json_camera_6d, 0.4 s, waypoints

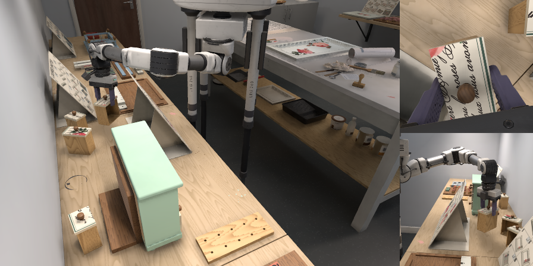R -417 -138 1210, -3 90 44, -96 -15 23, 57. Base. Camera 718, 0 -83 -55
{"arm": {"position": [-0.417, -0.138, 1.210], "rotation": [-0.276, 0.418, -0.865, -0.961, -0.152, 0.233], "gripper": 0.057}, "base": [0.000, 0.000, 0.000]}

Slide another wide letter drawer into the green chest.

{"arm": {"position": [-0.357, -0.178, 1.080], "rotation": [-0.565, 0.130, -0.815, -0.801, -0.324, 0.504], "gripper": 0.047}, "base": [0.000, 0.000, 0.000]}
